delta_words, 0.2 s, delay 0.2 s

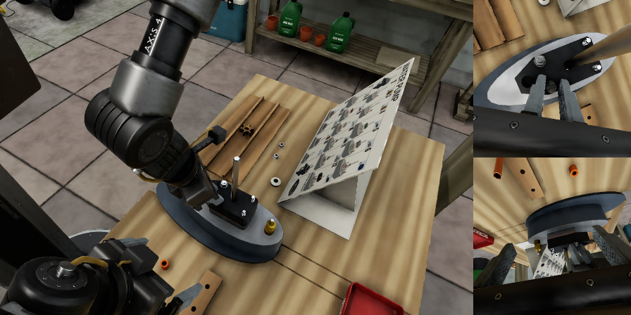R -87 477 160, 35 81 47, -80 0 60, 110. L -19 524 327, 40 90 19, 43 0 -90, 20. Base. Camera 1468, 4 77 63, 100 -5 0

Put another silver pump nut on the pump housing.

R right 0 L left 2 up 8 open 8 B500500500
